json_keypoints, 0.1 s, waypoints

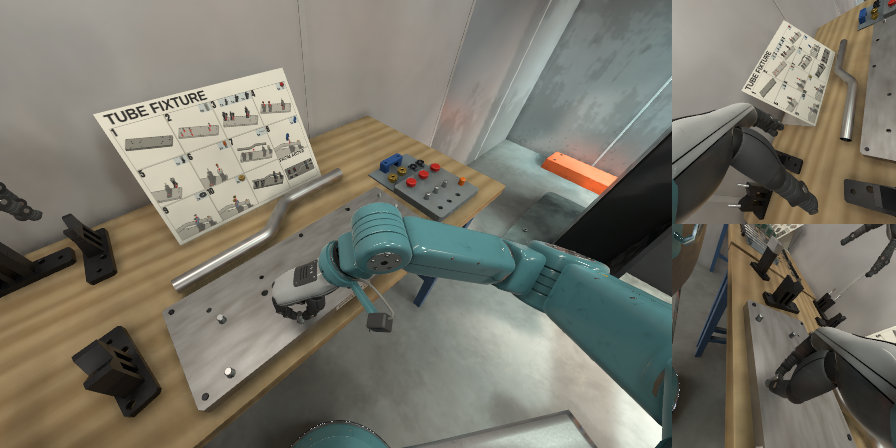R 341 18 904, 0 6 -100, 17 98 6, 0, tips 16 37 124, 17 58 125, 7 45 63. L 396 359 1098, 0 0 -100, -99 17 0, 96, tips 15 12 123, 21 -106 124, 4 -106 125. Base. Camera 154 -14 1337, 66 -11 -75, -17 -99 0
{"right": {"points": [340.7, 10.6, 1024.2, 339.0, 7.9, 903.8, 342.5, 27.5, 905.0], "thumb": [16.0, 36.6, 124.0], "index": [16.6, 58.4, 125.1], "middle": [6.8, 44.6, 62.8]}, "left": {"points": [395.3, 358.2, 1218.5, 338.5, 368.5, 1098.3, 452.8, 348.5, 1098.6], "thumb": [15.2, 12.0, 123.1], "index": [21.2, -105.7, 124.2], "middle": [4.1, -106.2, 125.3]}, "base": [0.0, 0.0, 0.000]}

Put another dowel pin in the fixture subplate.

{"right": {"points": [340.7, 10.6, 1017.1, 339.0, 7.6, 896.7, 342.5, 27.6, 897.9], "thumb": [17.4, 46.6, 120.9], "index": [17.8, 49.2, 122.0], "middle": [6.8, 44.1, 63.4]}, "left": {"points": [395.6, 358.0, 1218.2, 338.9, 368.2, 1098.1, 453.2, 348.3, 1098.4]}, "base": [0.2, 0.2, 0.000]}
